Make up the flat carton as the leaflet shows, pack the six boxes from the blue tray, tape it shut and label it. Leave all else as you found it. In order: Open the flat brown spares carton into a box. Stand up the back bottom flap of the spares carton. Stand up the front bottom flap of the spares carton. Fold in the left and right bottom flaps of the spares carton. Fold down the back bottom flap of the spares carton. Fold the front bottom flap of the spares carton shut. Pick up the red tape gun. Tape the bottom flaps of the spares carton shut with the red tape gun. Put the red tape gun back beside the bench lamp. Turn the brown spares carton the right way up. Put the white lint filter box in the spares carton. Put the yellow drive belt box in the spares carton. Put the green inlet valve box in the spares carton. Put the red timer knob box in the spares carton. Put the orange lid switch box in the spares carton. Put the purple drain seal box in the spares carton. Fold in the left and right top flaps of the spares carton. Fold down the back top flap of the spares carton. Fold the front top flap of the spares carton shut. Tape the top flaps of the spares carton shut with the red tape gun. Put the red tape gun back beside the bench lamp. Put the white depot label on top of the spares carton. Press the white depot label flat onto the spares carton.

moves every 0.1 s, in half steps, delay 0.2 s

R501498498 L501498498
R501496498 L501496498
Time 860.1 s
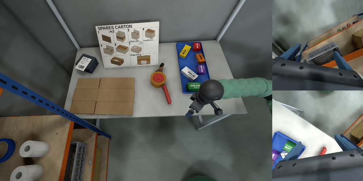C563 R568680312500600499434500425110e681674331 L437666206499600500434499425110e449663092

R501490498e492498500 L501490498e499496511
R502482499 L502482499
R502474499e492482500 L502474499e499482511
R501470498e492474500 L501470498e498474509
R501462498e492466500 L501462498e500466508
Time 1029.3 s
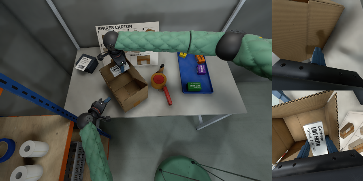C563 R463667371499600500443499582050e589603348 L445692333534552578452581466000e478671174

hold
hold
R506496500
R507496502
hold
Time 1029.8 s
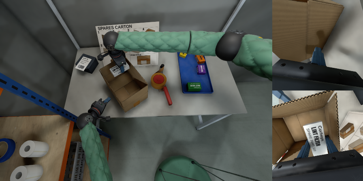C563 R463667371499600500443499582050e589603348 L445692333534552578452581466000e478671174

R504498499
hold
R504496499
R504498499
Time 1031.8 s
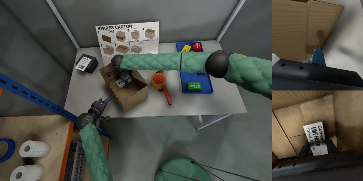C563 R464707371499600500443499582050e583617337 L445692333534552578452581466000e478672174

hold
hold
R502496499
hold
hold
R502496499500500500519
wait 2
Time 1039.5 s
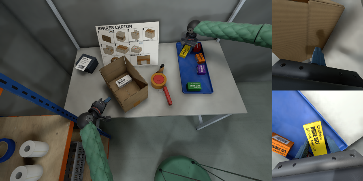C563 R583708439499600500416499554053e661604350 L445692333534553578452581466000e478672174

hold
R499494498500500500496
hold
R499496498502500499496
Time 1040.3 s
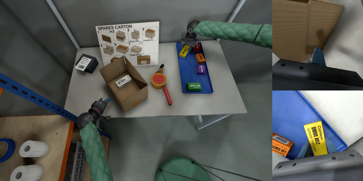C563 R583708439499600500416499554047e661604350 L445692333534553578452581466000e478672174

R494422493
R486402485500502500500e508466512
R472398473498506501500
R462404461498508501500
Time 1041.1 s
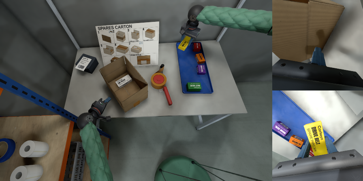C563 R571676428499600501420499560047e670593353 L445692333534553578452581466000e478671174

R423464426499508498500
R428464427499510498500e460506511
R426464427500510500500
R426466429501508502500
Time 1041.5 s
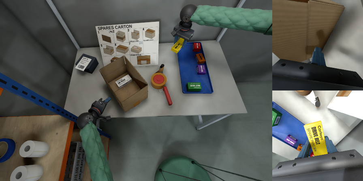C563 R555668413500600500424500565047e666593354 L445692333534553578452581466000e478671174

R424464430500508500500e447508511
R424462430500510500500
R424462430498510501500
R428466429498508501500
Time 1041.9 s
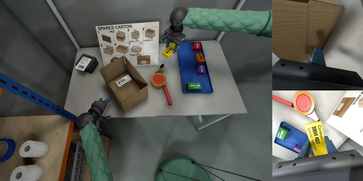C563 R541662400499600501428499569047e661594355 L445692333534553578452581466000e478672174

R426466427500508500500e436508508
R426468429500508500500
R424466428500508500500
R421470427500510500500e423512505
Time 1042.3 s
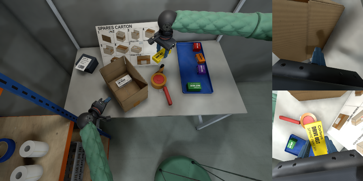C563 R525655385499600500433499574047e650595357 L445691333534553578452581466000e478671174

R419478425500508500500
R419488425500506500500
R419494425500506500500e413518493
R421496427500506500500
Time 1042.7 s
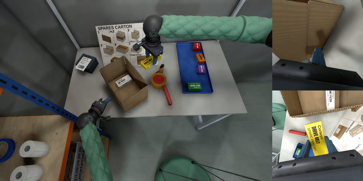C563 R508650369499600500438499578047e636597357 L445692333534553578452581466000e478672174

R426496429500504500500
R430498428501504502500e417516486
R439506436501506502500
R450514448
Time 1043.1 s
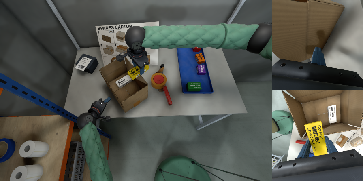C563 R490650353500600500441500581047e619601355 L445692333534552578452581466000e478671174

R473522470
R492530488
R503554497e493520490
R506578498
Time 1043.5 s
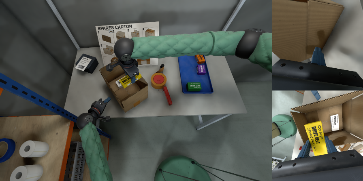C563 R481654344499600501443499582047e608605352 L445692333534552578452581466000e478671174

R504588499
R501592498
R499592498e485534477
R501594498
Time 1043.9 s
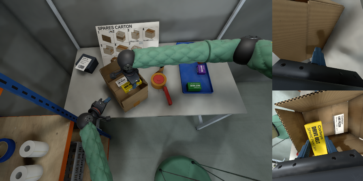C563 R481674344499600500443499582047e608613348 L445692333534552578452581466000e478672174

R502590499
R503588497e482534474
R504578499
R504566501
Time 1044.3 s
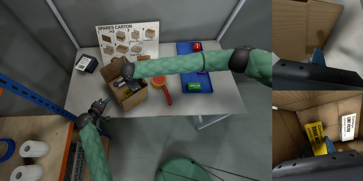C563 R481693344499600500443500582047e607619344 L445692333534552578452581466000e478671174

R504546501
R504528499
R501510498
hold
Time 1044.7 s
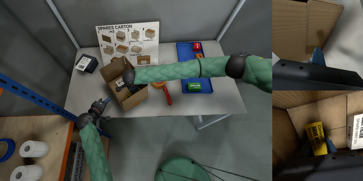C563 R481706344499600500443499582047e606624340 L445692333534552578452581466000e478671174

hold
R502502499500502500521
hold
hold
R503502497500500500500
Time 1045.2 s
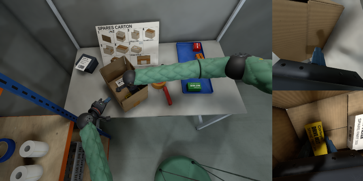C563 R481707344499600500443499582047e606625339 L445692333534552578452581466000e478671174

hold
hold
hold
R502496499
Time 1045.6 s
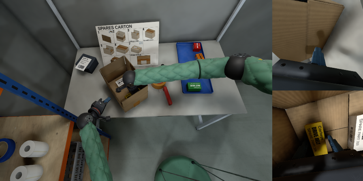C563 R481708344499600500443499582068e606625339 L445692333534552578452581466000e478671174

hold
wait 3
R504498501e490496503
R507498502
hold
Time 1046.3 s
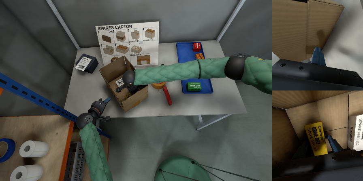C563 R481708344499600500443499582068e606625340 L445692333534552578452581466000e478671174

hold
hold
R502478499
R502454499
R502426499
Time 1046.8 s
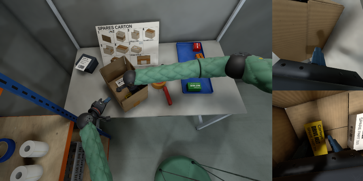C563 R482707344499600500443499582068e606624340 L445692333534552578452581466000e478672174

R501406498e498466521
R501398498
R501400498
R502400499e493464521
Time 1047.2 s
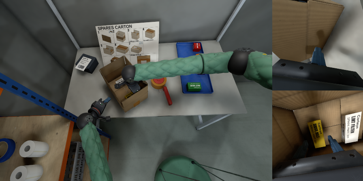C563 R482693344499600500443499582068e608620344 L445692333534552578452581466000e478672174

R503398503
R505398503
R510402499e495464520
R532420503500502500500
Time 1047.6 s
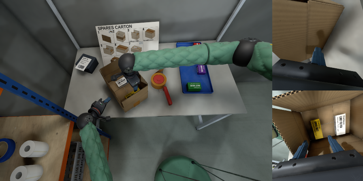C563 R482672344499600501443499582068e609612349 L445692333534552578452581466000e478671174

R560444508500506500500
R586474511500508500500
R599490512499508498500e583494508
R607498510498508499500
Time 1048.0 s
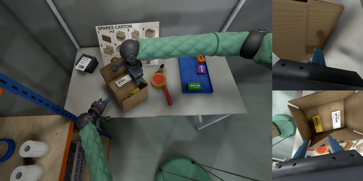C563 R488655346499600501445499583068e615606353 L445692333534552578452581466000e478671174

R607496510498508501500
R607500510500508500500e597494498
R607504510499508498500
R602514509499514498500
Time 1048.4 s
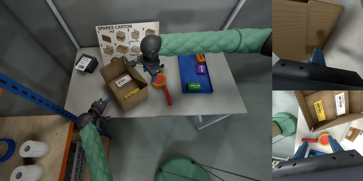C563 R512654348499600500450499587068e642604354 L445692333534552578452581466000e478671174

R596522508500518500500
R596530508500520500500e586494480
R591530508500522500500
R590532508500522500500
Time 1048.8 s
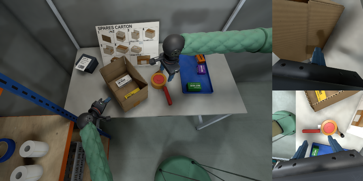C563 R534658351499600501460499592068e664603350 L445692333534553578452581466000e478672174

R589532506499522498500
R590532508499522498500
R590536510500522500500e573482473
R588544511500522500500
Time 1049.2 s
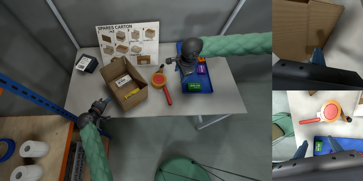C563 R552665353499600501474499597068e678601346 L445692333534553578452581466000e478671174

R579550509500520500500
R571564507500516500500
R562576506500512500500
R551582502502510499500
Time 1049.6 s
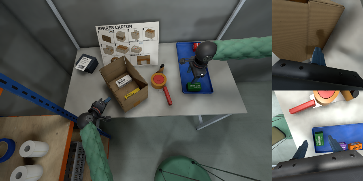C563 R570675356499600500490500599068e694598339 L445691333534553578452581466000e478671174

R542584503502510499500e508516485
R525578501
R511566501
R503550497500500500500
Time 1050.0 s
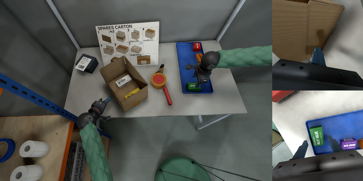C563 R582693358499600501499499600068e701600334 L445692333534553578452581466000e478671174

R499530498
R499514498
R501502496
hold
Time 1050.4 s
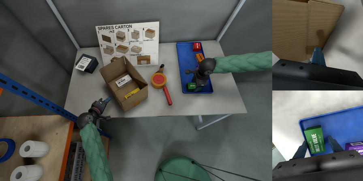C563 R584705358499600501499499600068e699604332 L445692333534553578452581466000e478671174

hold
hold
hold
R497498497
hold
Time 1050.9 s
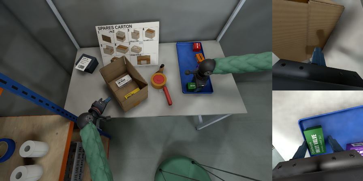C563 R584706358499600501499499600068e700604332 L445692333534553578452581466000e478671174

R497496497
hold
hold
hold
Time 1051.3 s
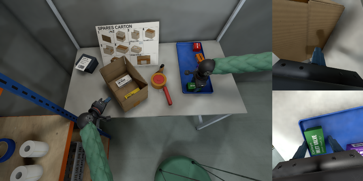C563 R583706358499600501499499600068e699605332 L445692333534553578452581466000e478671174

R499496498500500500495
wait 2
R501498496500500500495
hold
R499496498500500500495
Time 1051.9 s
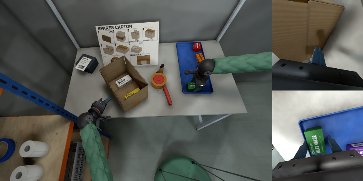C563 R583705358499600501499499600063e699605332 L445692333534553578452581466000e478671174

R499496498
R499498498502500499495
hold
R499498498500500500495
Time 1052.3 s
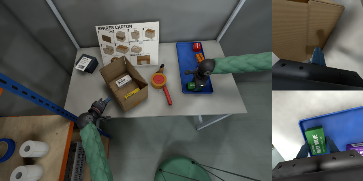C563 R583706358499600500499500600053e699605332 L445692333534553578452581466000e478671174

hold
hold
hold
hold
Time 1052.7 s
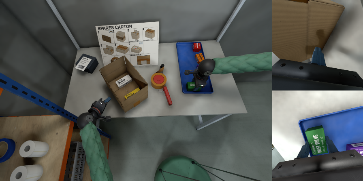C563 R583706358499600501499499600050e699605332 L445692333534553578452581466000e478671174

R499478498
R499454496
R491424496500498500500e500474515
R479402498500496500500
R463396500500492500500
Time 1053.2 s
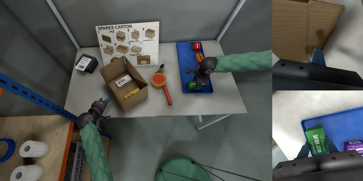C563 R583700358499600501499499600051e700603332 L445692333534553578452581466000e478671174

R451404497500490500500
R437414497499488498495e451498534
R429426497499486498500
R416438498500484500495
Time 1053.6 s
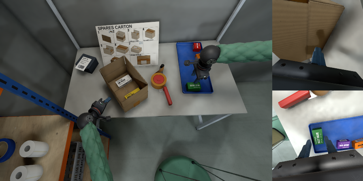C563 R573677358499600501492499600045e696598338 L445692333534553578452581466000e478671174

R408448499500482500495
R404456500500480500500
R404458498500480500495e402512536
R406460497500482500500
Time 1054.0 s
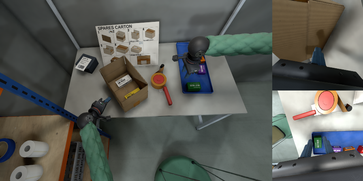C563 R556666358499600500480499598035e684600344 L445692333534553578452581466000e477671174

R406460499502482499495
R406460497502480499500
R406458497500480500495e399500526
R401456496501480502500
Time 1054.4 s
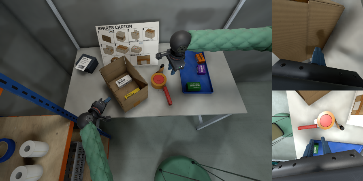C563 R535658358500600500466499594025e664602350 L445692333534553578452581466000e478671174

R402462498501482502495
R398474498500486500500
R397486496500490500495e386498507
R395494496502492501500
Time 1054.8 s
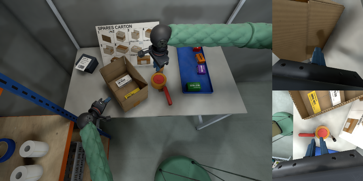C563 R514650358499600500453500588015e643602355 L445692333534553578452581466000e478671174

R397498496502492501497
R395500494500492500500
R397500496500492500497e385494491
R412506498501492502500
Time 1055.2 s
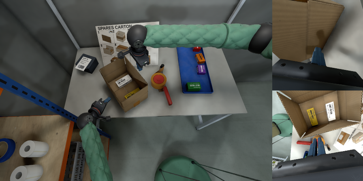C563 R491650357500600500447500585005e621601355 L445692333534553578452581466000e478671174

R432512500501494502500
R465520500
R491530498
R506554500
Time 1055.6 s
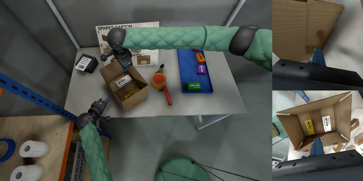C563 R473653357500600500443500582000e601601353 L445692333534552578452581466000e478672174

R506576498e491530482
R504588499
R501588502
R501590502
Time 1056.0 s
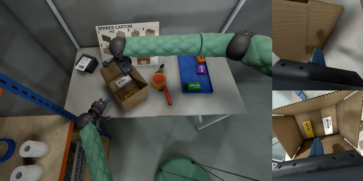C563 R473666357500600500443500582000e599605350 L445692333534552578452581466000e478672174

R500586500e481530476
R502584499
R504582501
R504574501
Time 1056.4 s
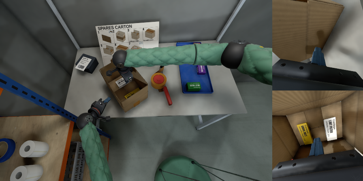C563 R472686357500600500443500582000e598613346 L445692333534552578452581466000e478671174

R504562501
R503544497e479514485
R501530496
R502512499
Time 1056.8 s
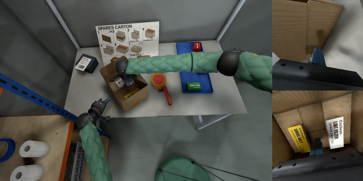C563 R473702357500600500443500582000e596619341 L445692333534552578452581466000e478671174

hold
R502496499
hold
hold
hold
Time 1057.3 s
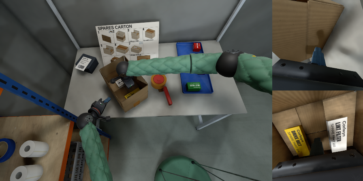C563 R472705357499600500443500582000e595620340 L445692333534552578452581466000e478672174

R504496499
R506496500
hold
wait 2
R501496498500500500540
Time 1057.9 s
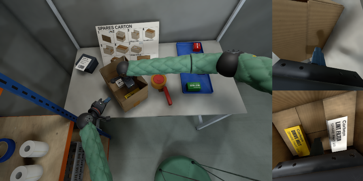C563 R473705358499600500443500582000e596620340 L445692333534552578452581466000e478672174

R501496498500500500540
R502496499500500500540
R502498499501500502540
R502498499501500502535
hold
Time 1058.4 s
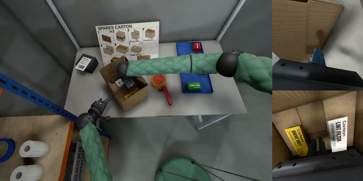C563 R473705357500600500443500582021e595620340 L445692333534552578452581466000e478672174

R504496499
hold
hold
hold
R502480499
